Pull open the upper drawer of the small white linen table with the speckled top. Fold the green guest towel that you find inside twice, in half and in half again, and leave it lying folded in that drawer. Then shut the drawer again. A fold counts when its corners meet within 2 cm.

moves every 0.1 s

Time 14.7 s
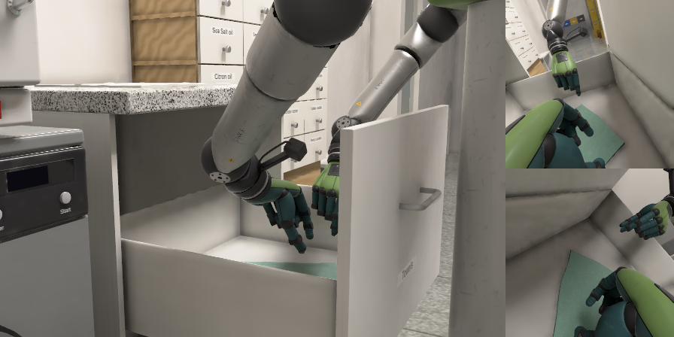C509 R545578530493600501465498406018t515523624i515569625m506544574r490540566l479539560e608468572 L523566474539592503467517407020t515477624i515428626m506457574r490460566l478461559e519478386

R498511497501499500500 L524526540491493504500
R499510498 L525528536491493505500
R499509498501499500500 L523527526493494505500
R499509499 L521527518494494504500
R500507499 L515523510496496502500
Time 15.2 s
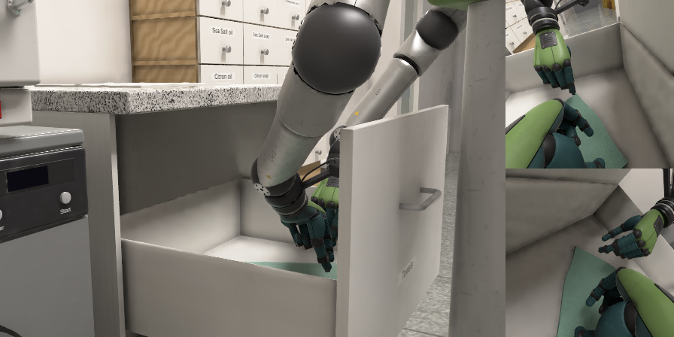C509 R545583529493600502466500406018t515523624i515569625m506544574r490540566l479539560e606472568 L535581489533594494477502403020t515477624i515428626m506457574r490460566l478461559e524490400

R500505500 L510518504498498501500
R499503501 L505510500
R500501500 L503503500
hold
hold
hold
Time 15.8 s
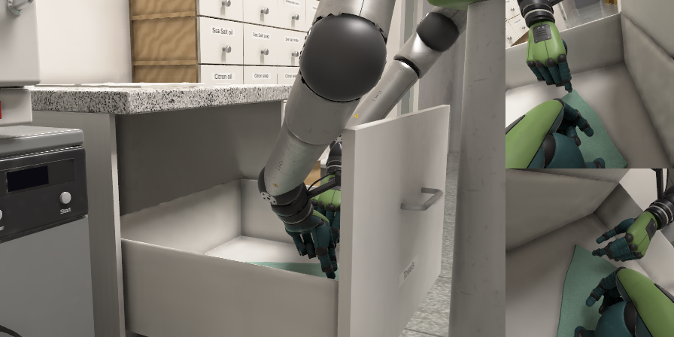C509 R544584529493600502466500406018t515523624i515569625m506544574r490540566l479539560e606473567 L536585490532594493478500402020t515477624i515428626m506457574r490460566l478461559e526493402

Le489497501
Le477492502
Le471490504
Le472490505
Le474490507
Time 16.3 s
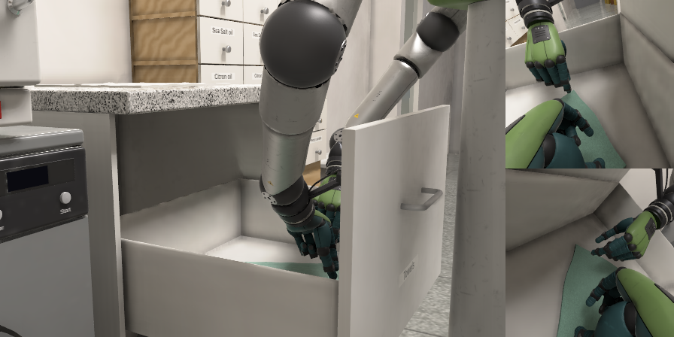C509 R544584529493600502466500406018t515523624i515569625m506544574r490540566l479539560e606473567 L537585490532594493478500402020t515477624i515428626m506457574r490460566l478461559e516489404

Le475490508
Le476490510
Le481492509
L500500500
hold
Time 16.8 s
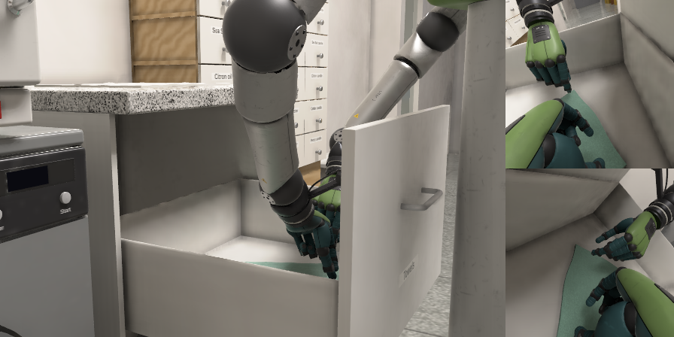C509 R544584529493600502466500406018t515523624i515569625m506544574r490540566l479539560e606473567 L537585490532594493478500402020t515477624i515428626m506457574r490460566l478461559e505485408

hold
R500505500 L502505499500501500500
R500515501500499500500 L505514498
R500523501 L507521498500502501500
R499525501500499500500 L508523497500502501500
